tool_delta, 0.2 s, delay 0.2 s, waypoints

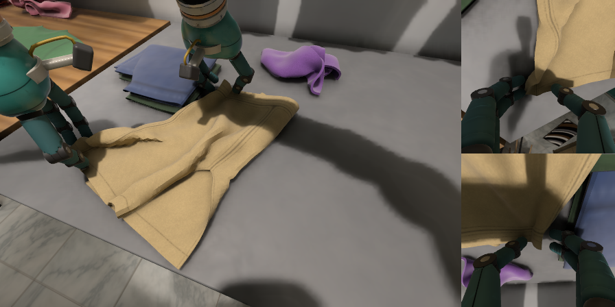R -13 218 346, 13 93 35, -93 0 36, 34, tips 0 -26 146, 12 25 147, -12 26 146. L -230 222 187, 0 100 0, 49 0 -87, 41, tips 0 29 146, 12 -29 147, -12 -28 147. Base. Head 20 52. Camera 1025, 0 79 62, 100 0 0

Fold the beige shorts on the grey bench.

R500500499501501500501t500500500i500500499m500500500 L500500501500500500499t500500500i500499500m500500500 B500500500 E499500
